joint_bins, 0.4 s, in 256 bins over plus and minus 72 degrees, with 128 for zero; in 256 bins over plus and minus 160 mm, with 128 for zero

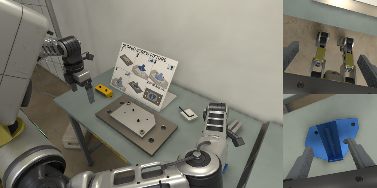R joints 105 46 -122 67 -86 82 114, 532 -421 92, -3 -25 -97, -99 11 0, 65. L joints 105 36 -74 118 113 -105 87, 325 105 261, 0 0 -100, 0 -100 0, 110. Torso joints 379. Base. Camera 57 -453 713, 59 51 -63, 65 -76 -1

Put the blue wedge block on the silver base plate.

126 128 128 127 128 127 128 150 128 128 128 128 128 128 128 255 128 128 128 128
